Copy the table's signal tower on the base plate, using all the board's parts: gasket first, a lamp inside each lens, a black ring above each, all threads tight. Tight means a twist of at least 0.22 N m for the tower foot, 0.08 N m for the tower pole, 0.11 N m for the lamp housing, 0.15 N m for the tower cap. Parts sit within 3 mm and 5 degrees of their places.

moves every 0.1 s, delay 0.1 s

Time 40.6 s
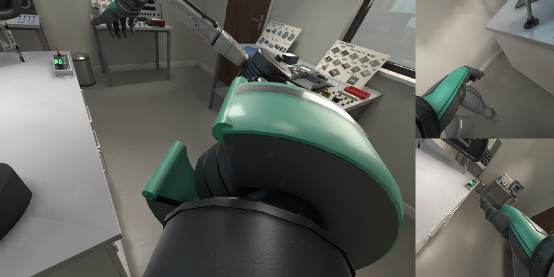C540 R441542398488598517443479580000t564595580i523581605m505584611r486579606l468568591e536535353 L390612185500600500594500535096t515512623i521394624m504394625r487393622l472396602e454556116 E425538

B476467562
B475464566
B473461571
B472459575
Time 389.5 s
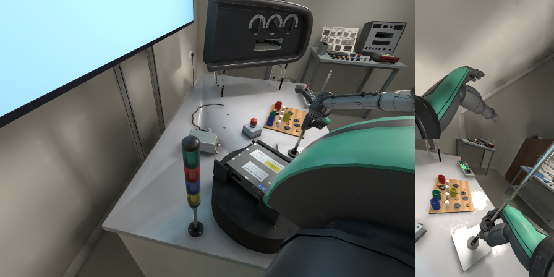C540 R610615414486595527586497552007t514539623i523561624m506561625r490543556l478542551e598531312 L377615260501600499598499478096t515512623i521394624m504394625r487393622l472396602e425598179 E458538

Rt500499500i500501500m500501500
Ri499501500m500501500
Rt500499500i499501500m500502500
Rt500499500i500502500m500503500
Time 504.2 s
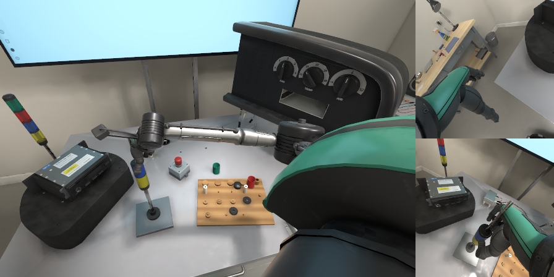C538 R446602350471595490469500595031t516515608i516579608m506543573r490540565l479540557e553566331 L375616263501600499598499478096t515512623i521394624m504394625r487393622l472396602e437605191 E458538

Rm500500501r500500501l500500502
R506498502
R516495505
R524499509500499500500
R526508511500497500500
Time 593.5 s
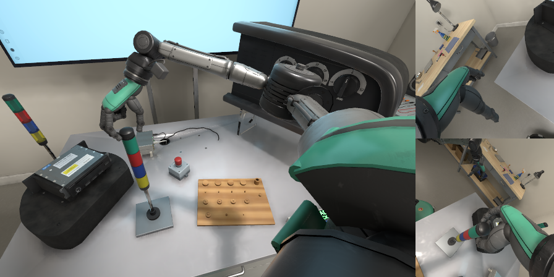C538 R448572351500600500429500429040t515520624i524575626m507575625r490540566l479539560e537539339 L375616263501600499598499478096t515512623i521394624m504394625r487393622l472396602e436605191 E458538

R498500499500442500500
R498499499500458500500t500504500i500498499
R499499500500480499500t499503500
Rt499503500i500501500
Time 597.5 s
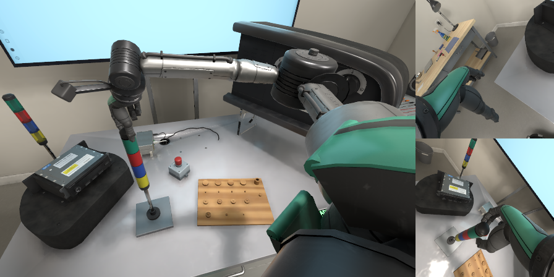C538 R448572350501600500424501565041t515519624i523575625m506574625r490540566l478539559e551532339 L375616263501600499598499478096t515512623i521394624m504394625r487393622l472396602e436605191 E458538

R499499501499445501500
R499499502499446502500
R499500501499446502500
R500500501499444501500
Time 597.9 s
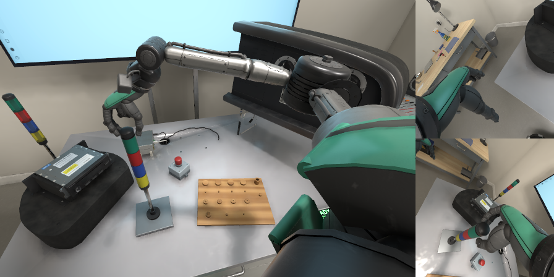C538 R448571350501600500400501495041t515519624i523575625m506574625r490540566l478539560e553536339 L375616263501600499598499478096t515512623i521394624m504394625r487393622l472396602e436605191 E458538

R499500501499443501500e463504504
R498500501499442501500
R497499501499442500500t500503500i500497500m500497500
R498500500500441500500t500504500i500501500m500495500
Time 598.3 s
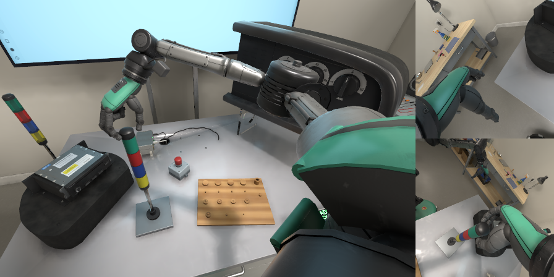C538 R447572351500600500434500424040t515520624i523575625m506574625r490540566l478539560e535538339 L375616263500600499598499478096t515512623i521394624m504394625r487393622l472396602e436605191 E458538

R498500499500447500500t500504500i500501500
R499500499500467500500t500503500m500501500
R501499499500487499500t500503500m500502500
Rt499503500
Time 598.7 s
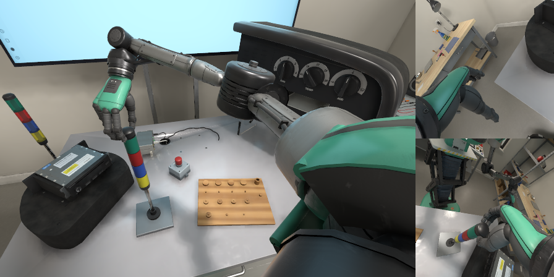C538 R447571351500600499479499402035t515524624i523576625m506573625r490540566l478539560e519537336 L375616263501600499598499478096t515512623i521394624m504394625r487393622l472396602e437605191 E458538

Rt500503500
Rt500499500m500499500
R499500500500505500500t501505499i500497500m500496499r500500498l501500499
R500501500501525500500t501510497i500494499m500494498r500500497l501500497e530502508
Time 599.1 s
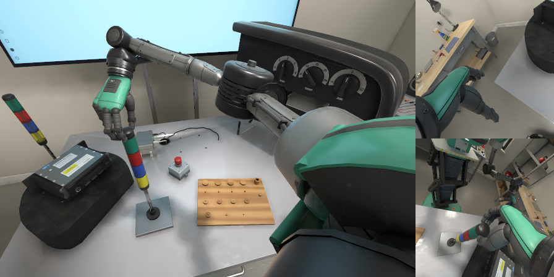C538 R447571351500600500477500403034t515525624i523575625m506573625r490540566l479539559e519537336 L375616263501600499598499478096t515512623i521394624m504394625r487393622l472396602e437605191 E458538

R502501500501545499500t501513497i500494499m500493498r500500497
R504500500500556500500t501512497i499495499m500493498r500500497l501500497
R503499499500558501500r500500497e560499504
R502499498500559501500m500493498r500500497l501501498
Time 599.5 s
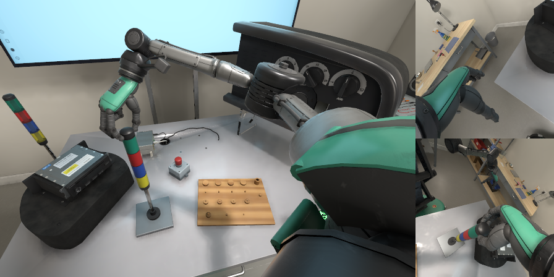C538 R447572351501600501420501440030t515527623i523573625m506572625r490540562l479539556e540538339 L375616263501600499598499478096t515512623i521394624m504394625r487393622l472396602e436605191 E458538

R501500498500558501500r500500497l500500498
R501499498500556501500
R501500498500554501500r500501497l500500498
R500500498500554500500
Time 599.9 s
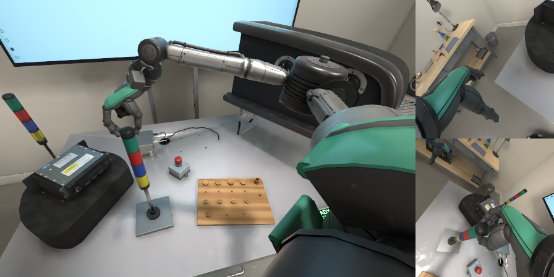C538 R448571350501600500401501514030t515527623i523573625m506572625r490540559l479539553e555534338 L375616263501600499598499478096t515512623i521394624m504394625r487393622l472396602e436605191 E458538

R500500498501553500500
R499500499501555500500r499501499l500501499e481490503
R499500499501557500500
R499499499501558499500
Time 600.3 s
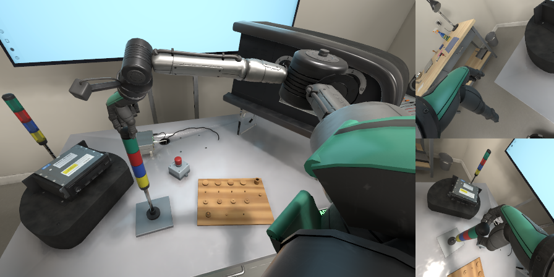C538 R448572350499600499439500579030t515527624i523573625m506572625r490542557l479540552e548532339 L375616263501600499598499478096t515512623i521394624m504394625r487393622l472396602e436605191 E458538

R499500500501558499500t501510498m500493499r500501499l500501499e449492500
R499499500501543499500t500504499i500498500m500497499
R500499500501521499500t499500500i500501500m500501500r500499500l500499500
Rt500499500r500499501l500499501
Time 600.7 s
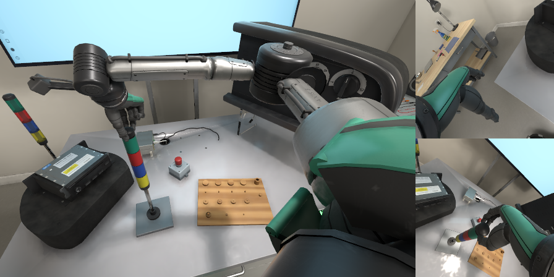C538 R448572350499600500492500600032t514526624i524573625m506572625r490542556l478541551e535529339 L375616263501600499598499478096t515512623i521394624m504394625r487393622l472396602e437605191 E458538

Rt501499500i500502500m500502500
Rt501499500i500502500m500502500
Rt500499500i500502500
R499500500i500501500m500499500
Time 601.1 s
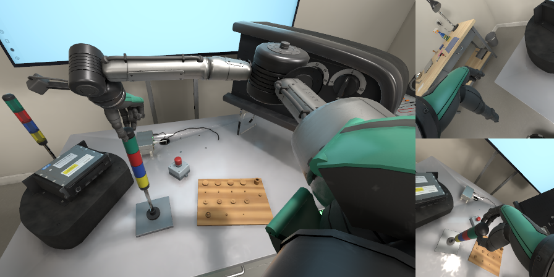C538 R447572350500600500493500600036t515524624i524575625m506575625r490541557l478540552e534529339 L375616263501600499598499478096t515512623i521394624m504394625r487393622l472396602e436605191 E458538

Ri500499500m500499500
Ri500497500
hold
Ri500499500
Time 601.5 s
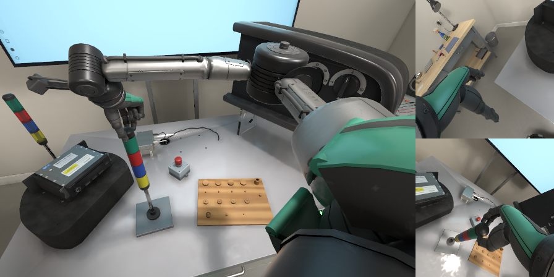C538 R447572350500600500492500600035t515524624i524573625m506574625r490541557l478540552e534529339 L375616263501600499598499478096t515512623i521394624m504394625r487393622l472396602e436605191 E458538

hold
R500500500500499500500
R500500500500484500500
R501500500500462500500
R502499501500447500500
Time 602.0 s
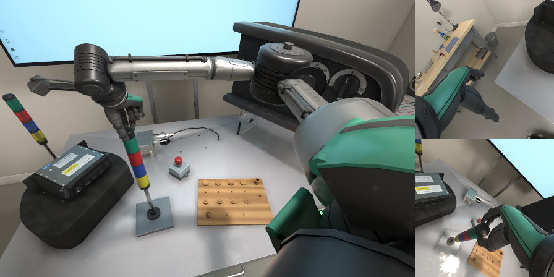C538 R447572350500600500469500595035t515524624i524573625m506574625r490541557l478540552e540530339 L375616263501600499598499478096t515512623i521394624m504394625r487393622l472396602e437605191 E458538

R503499501499442501500t500498500r500500501l501500501e545505498
R502499501499442501500t500497500r500500502
R501499501500445501500l501500501
R500501501500446501500t500499500
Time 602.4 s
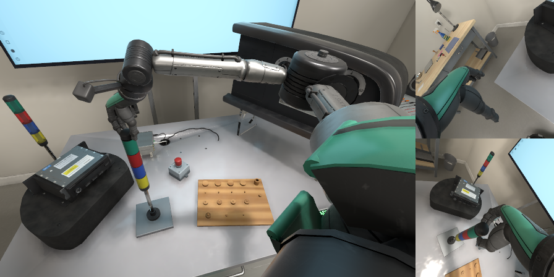C538 R448573350501600500411501545038t515521624i524575625m506574625r490541559l479540553e553533338 L375617263501600499598499478096t515512623i521394624m504394625r487393622l472396602e436605191 E458538

R499500501499447501500
R499499502499446502500
R499499501499444501500
R499500501499442501500e460506504
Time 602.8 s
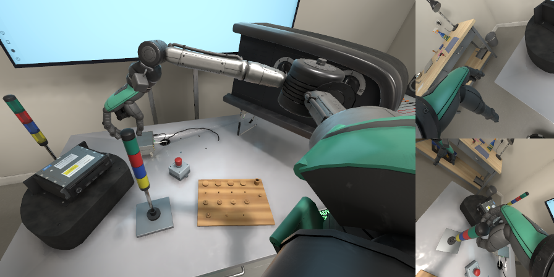C538 R448573351501600501404501471038t515521624i524574625m506574625r490541559l479540553e549537339 L375617263501600499598499478096t515512623i521394624m504394625r487393622l472396602e437605191 E458538

R498500501499442500500
R498499501499442501500t500503500i500501500m500496500r500499507l500499506
R498499500499441500500t500504500m500500501
R499500499500450500500m500501500e443492489
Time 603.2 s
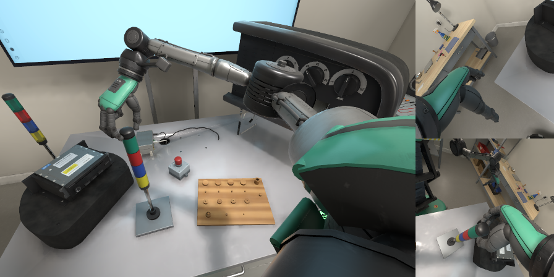C538 R447572351500600500455500410035t515523624i524575625m506572625r490540565l478539558e527537338 L375616263501600499598499478096t515512623i521394624m504394625r487393622l472396602e437605191 E458538

R499499499500471499500t500503501
Rt500503500i500501500
R502501500t500501500
R502500500501500500500t500504499i500497500m500497500r500500499
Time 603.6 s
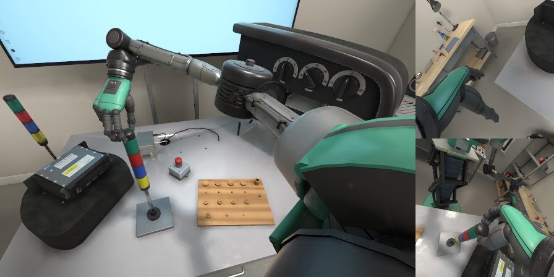C538 R447572351500600500480500402034t515526624i524576625m506574625r490540566l478539559e518536336 L375617263501600499598499478096t515512623i521394624m504394625r487393622l472396602e437605191 E458538

Rt501509498i500494500m500494499r500500497l501500498
R500500500500508500500t501511497i499494499m500493498
R500500500500529499500r500500497l501500497
R502500500500549500500t501511497i499495499m500494498r500500497e554505512
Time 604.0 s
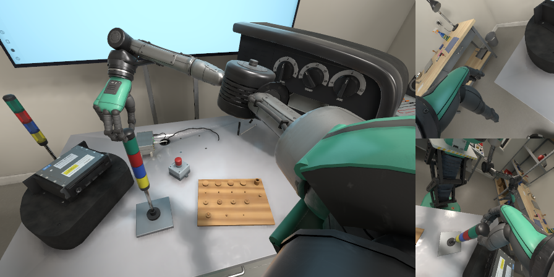C538 R447572351501600500465500407030t515527624i523573625m506572625r490540563l479539557e524537337 L375617263501600499598499478096t515512623i521394624m504394625r487393622l472396602e437605191 E458538

R504500500501558500500t502513497m500494499r500500497l501500498
R504500499500559501500i500494500r500500497l500500498
R501500498500558501500m500493499l500500498
R500500498500557501500t501512497i499493499m500492498r500501497l500500498e541490497
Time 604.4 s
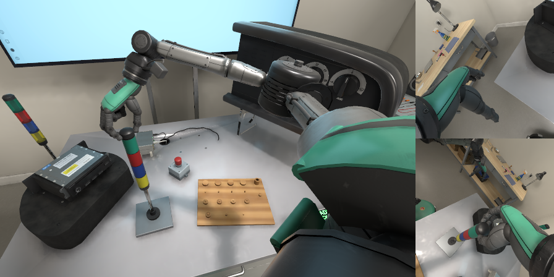C538 R447572351501600500408501461029t515528624i524573626m506572625r490540560l479539554e546537339 L375616263501600499598499478096t515512623i521394624m504394625r487393622l472396602e436605191 E458538

R500500498500556500500
R501500499500554500500r500501498l500501498
R500500499501553500500
R500500499501553500500
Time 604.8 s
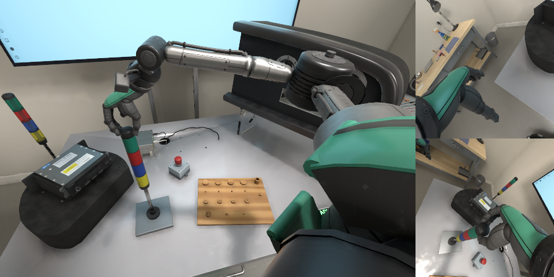C538 R448571350500600499407501536029t515528624i524572625m507571625r490541557l479540552e555532338 L375615263501600499598499478096t515512623i521394624m504394625r487393622l472396602e436605191 E458538

R499500499501555500500m499493498r499501499l500501499
R499500499501557499500e464489503
R499500500501559499500
R499500501501557499500t501510497i500495499m500495498r500501499
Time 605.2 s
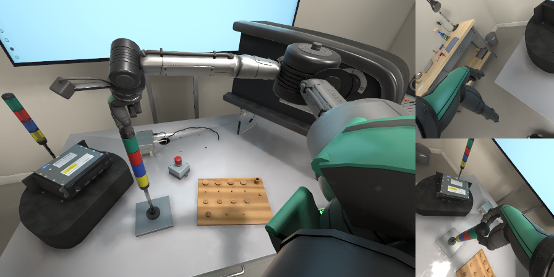C538 R448571350499600499450501587029t515528624i523572625m506571625r490542556l478541551e548529339 L375615263501600499598499478096t515512623i521394624m504394625r487393622l472396602e436605191 E458538

R499500500501538499500t500504499i500498499m500498499r500501500
R500500500501516498500t499500500i500501500m500501500r500499500
Rt500499500i500502500m500502500
R502500501500501499500t501499500i500502500m500502500
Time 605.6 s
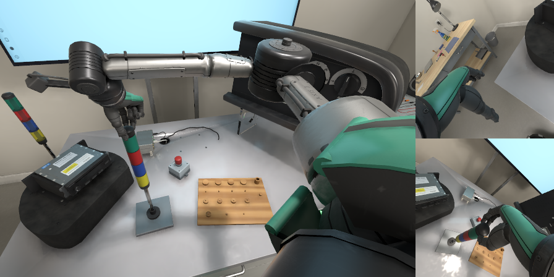C538 R447571350499600500492500600032t514525624i524573625m506573625r490541556l478541551e534528339 L375615263501600499598499478096t515512623i521394624m504394625r487393622l472396602e436605191 E458538

Rt501498500i500503500m500503500
Rt500497500
Ri500501500m500501500r500501500
Rt500499500i500499500m500499500
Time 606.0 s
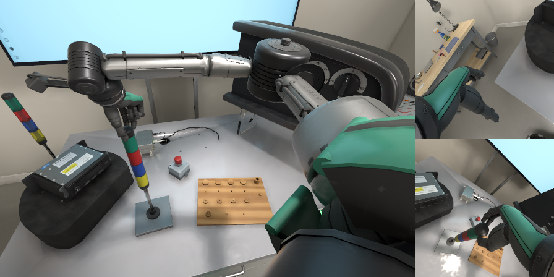C538 R448571350500600500493500600038t515523624i524576625m506575625r490541556l478541551e534528339 L375615263501600499598499478096t515512623i521394624m504394625r487393622l472396602e436605191 E458538

Rt500497500m500499500r500500503l501498502
Rl501498505
Rt500497500r500499507l500499504
Rl500500503
R500499500500497500500
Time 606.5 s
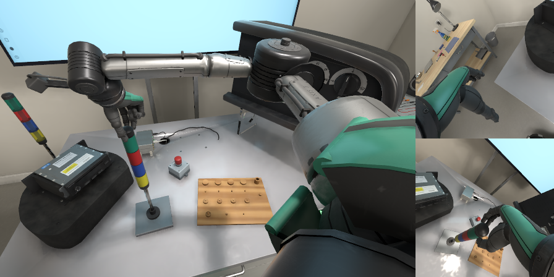C538 R447571350500600500493500600040t514520624i524575625m506574625r490541562l478539555e534528339 L375615263501600499598499478096t515512623i521394624m504394625r487393622l472396602e436605191 E458538

R500500500500479500500r500500502l500500502e518498501
R501500500500458500500r500500502
R502499500499445501500l500500502
R503500500499442501500
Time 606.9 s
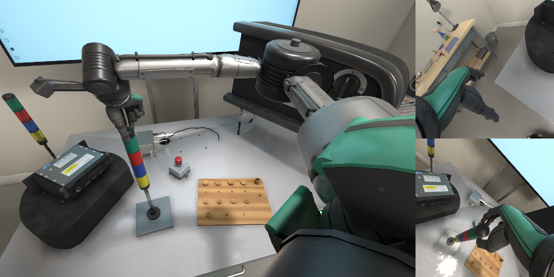C538 R447572350501600500456500590040t514519624i524575625m506574625r490541565l478539557e546530339 L375616263501600499598499478096t515512623i521394624m504394625r487393622l472396602e437605191 E458538

R502499501500444501500r500500501l501500502
R500499502500446501500e522506497 Le500500500
R499499501499446501500
R499500501499447501500
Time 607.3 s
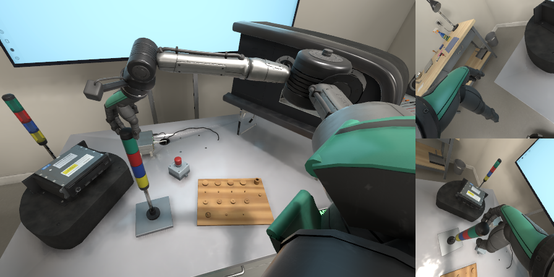C538 R448572350501600500406501533041t514519624i524575625m506574625r490541566l479539559e554533338 L375616263501600499598499478096t515512623i521394624m504394625r487393622l472396602e436605191 E458538

R499500502499446502500
R499500502499444501500
R499499501499442501500e460507503
R498499500499442501500
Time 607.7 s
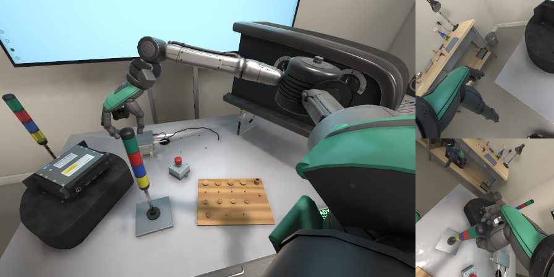C538 R448572351501600501409501458041t514519624i524575625m506574625r490541566l479539560e544537339 L375616263501600499598499478096t515512623i521394624m504394625r487393622l472396602e436605191 E458538

R498499500499442501500t501505500i500495500m500496500
R498501500499441500500i500490500e434495491
R498500499500453499500i500496500m500499500
R499499500500475499500t500504500i500502500m500502500
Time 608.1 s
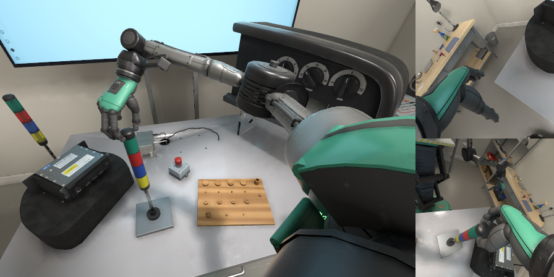C538 R447572351499600499468499405033t515523624i524571626m506571625r490541566l479539560e521536337 L375616263501600499598499478096t515512623i521394624m504394625r487393622l472396602e437605191 E458538

Rt500499500i500498500m501500500
Rt500504499i499494499m500497499r500500499l500500499
Rt500509498i499491499m500494499r500500497l500500497
Rt501513497i499491498m500493498
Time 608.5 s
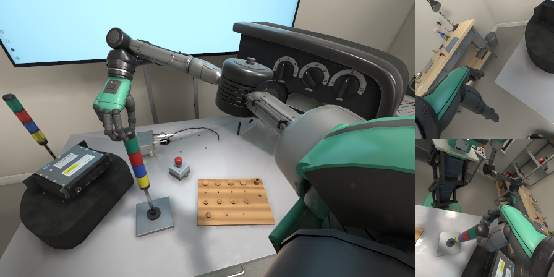C538 R447572351500600499480499402031t515525624i524571626m506571625r490541566l479539559e518535336 L375616263501600499598499478096t515512623i521394624m504394625r487393622l472396602e436605191 E458538

R501500500501513500500i499491498r500500497l501500497
R502500500501534500500t502512497i499490498r500500497
R503500501501551500500r500500497l501501498e558504511
R504500500500558500500r500500497l500501498
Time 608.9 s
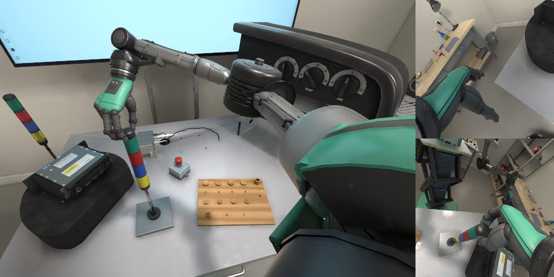C538 R447572351501600501452501412029t514525624i524570626m507569624r490540562l479539555e532537339 L375617263501600499598499478096t515512623i521394624m504394625r487393622l472396602e437605191 E458538

R503500499500559500500r500500497l500500498
R502500499500559501500l500500498e551493498
R501500499500558501500m499494499r500501497l500501498
R502500498500555501500
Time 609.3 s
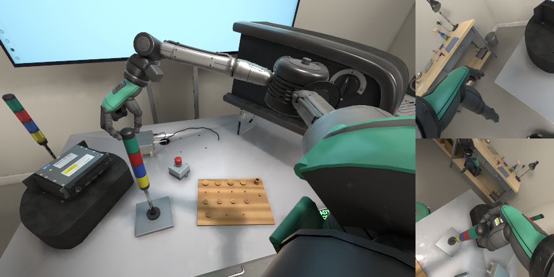C538 R448572351501600500403501475029t514526624i524570626m507570624r490540558l479540553e551534339 L375616263501600499598499478096t515512623i521394624m504394625r487393622l472396602e437605191 E458538

R502500498500554501500
R501500498500553500500r499501499l500501499
R500500499500554500500e490488501
R500500498501556499500
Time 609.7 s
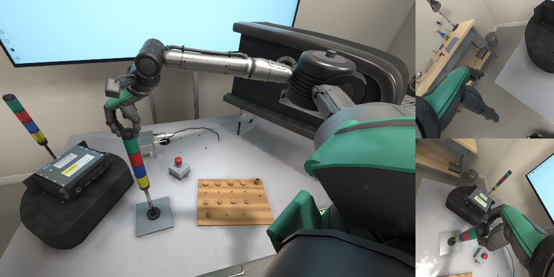C538 R448572350500600499412501547029t515526624i524570626m506569625r490542556l478542551e553531338 L375616263501600499598499478096t515512623i521394624m504394625r487393622l472396602e437605191 E458538

R500500498501558499500
R499500499501558499500
R499500500501553499500t502509498i499493498m500496499r500501500
R500499499501534499500t500503500i500498500m500499500r500501500
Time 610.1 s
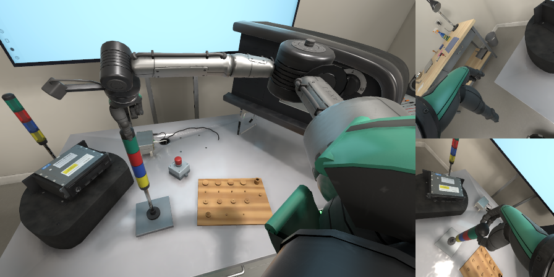C538 R448572350500600499463501593029t515526624i524570626m506569625r490542556l478542551e542528339 L375616263501600499598499478096t515512623i521394624m504394625r487393622l472396602e436605191 E458538

R500499499t500500499i500501500m500501500r500499500
R501499500501503500500t500499500i500502500m500502500r500499500
R501500500t500499500i500502500m500502500
Rt500498500i500503500m500503500
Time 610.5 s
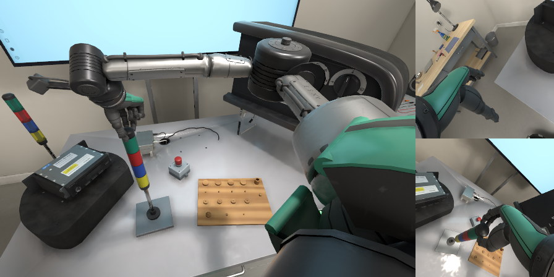C538 R447572350499600500492500600033t515523624i524572626m506571625r490542556l478542551e534528339 L375616263501600499598499478096t515512623i521394624m504394625r487393622l472396602e436605191 E458538

Rt500497500i500503500m500503500
Ri500503500r500500503l500499503
Rt501498500r500499504
Rt501498500i499500499m500501500l501498506
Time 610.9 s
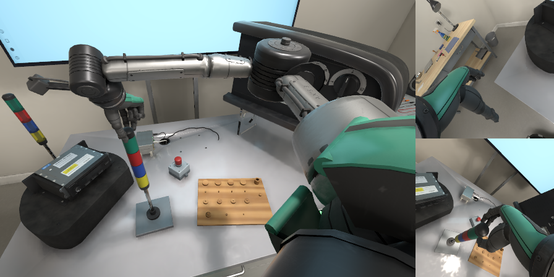C538 R447572350500600500492500600039t514521624i524575626m506574625r490541558l478541553e534528339 L375616263501600499598499478096t515512623i521394624m504394625r487393622l472396602e437605191 E458538

Rr500499505l500499503
Ri500499500l500500503
Rr500500504l500500502
Rr500500502
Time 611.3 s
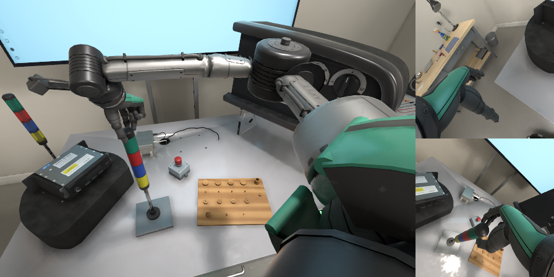C538 R447572350500600500492500600040t515519624i524575625m506574625r490540564l478540557e534528339 L375616263501600499598499478096t515512623i521394624m504394625r487393622l472396602e436605191 E458538

Rr500500502
R500499500500495500500l501500501
R500500500499477500500e521498501
R501500500499458500500
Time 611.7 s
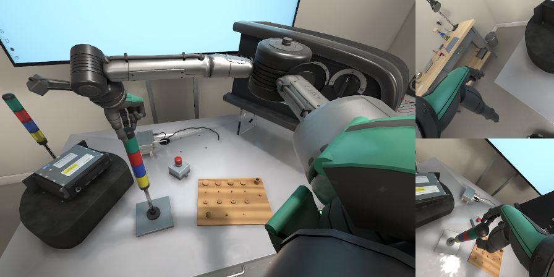C538 R447572350500600500480500598040t515519624i524575625m506575625r490540566l479540559e537527339 L375616263501600499598499478096t515512623i521394624m504394625r487393622l472396602e437605191 E458538

R502499500500448500500l500499501
R503500500500446501500
R501500500499445501500
R500500501499445501500t500502500i500496500m500497500e523506497 Le500500500
